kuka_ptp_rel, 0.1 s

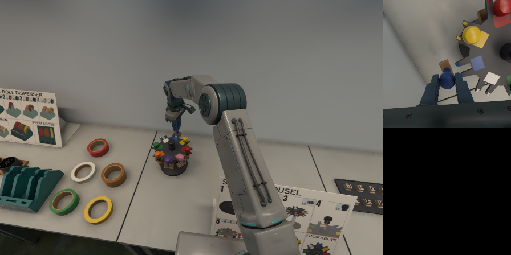R joints -21 57 14 65 -14 60 -35, 637 308 163, -1 0 -100, -94 34 0, 25. Torso joints 581. Base. Camera 4 160 814, 70 8 -71, 12 -99 0

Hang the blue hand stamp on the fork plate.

PTP_REL {A1 0.00, A2 -1.14, A3 0.01, A4 2.32, A5 0.01, A6 -1.18, A7 0.47}
GRIP(0.4)
